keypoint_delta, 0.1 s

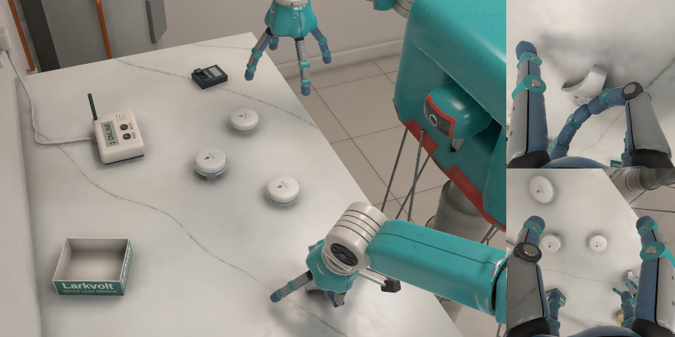R 60 559 832, 0 100 0, 34 0 -94, 126, tips 0 -73 123, 72 0 123, 0 72 123, -72 0 123. L 110 792 547, -13 94 32, 36 34 -87, 0, tips 0 6 103, 81 0 120, 0 -8 108, -83 0 119. Camera 811, 0 70 72, 100 0 0

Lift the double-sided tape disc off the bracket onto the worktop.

R500500500 L500506500505503495499498509t500506507i514500490m500495504r489500492
